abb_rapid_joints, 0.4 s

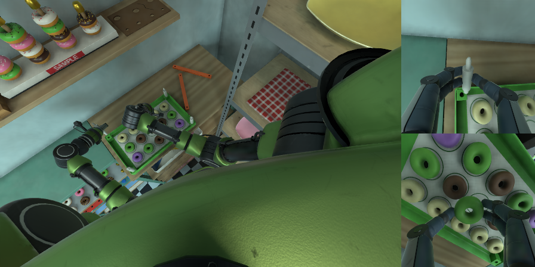R joints -45 16 85 -37 -86 -113, 486 95 66, 0 0 -100, -91 41 0, 46, tips 0 -31 145, 12 32 147, -12 31 146. L joints 32 -5 105 57 -81 57, 542 350 96, 66 6 -75, 21 -97 11, 11, tips 0 13 143, 12 -14 147, -12 -15 146. Torso joints 690. Base. Camera 82 -18 848, 31 -12 -94, -37 -93 0
T_ROB_R: MoveAbsJ [-45.3,16.0,84.9,-37.1,-85.6,-112.6], vmax, fine, tool0;
T_ROB_R: g_MoveTo 45.6;
T_ROB_R: Set_thumb [0.0,-31.0,144.9];
T_ROB_R: Set_index [11.5,31.9,146.6];
T_ROB_R: Set_middle [-11.5,31.4,146.4];
T_ROB_L: MoveAbsJ [31.5,-5.1,104.7,57.2,-80.7,57.5], vmax, fine, tool0;
T_ROB_L: g_MoveTo 10.6;
T_ROB_L: Set_thumb [0.0,13.1,143.4];
T_ROB_L: Set_index [11.5,-13.9,146.6];
T_ROB_L: Set_middle [-11.5,-15.3,146.2];
Set_torso [690.3];
Set_base [0.0,0.0,0.0];

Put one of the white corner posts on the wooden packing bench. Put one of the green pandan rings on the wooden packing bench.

T_ROB_R: MoveAbsJ [-31.8,13.4,90.6,-31.4,-78.4,-128.7], vmax, fine, tool0;
T_ROB_R: g_MoveTo 30.3;
T_ROB_R: Set_thumb [0.0,-20.8,142.8];
T_ROB_R: Set_index [11.5,22.9,144.6];
T_ROB_R: Set_middle [-11.5,22.2,145.0];
T_ROB_L: MoveAbsJ [27.4,4.8,98.9,48.7,-87.1,81.9], vmax, fine, tool0;
T_ROB_L: g_MoveTo 0.0;
T_ROB_L: Set_thumb [0.0,-8.9,132.3];
T_ROB_L: Set_index [11.5,9.1,136.3];
T_ROB_L: Set_middle [-11.5,6.6,136.2];
Set_base [0.0,-0.2,0.0];
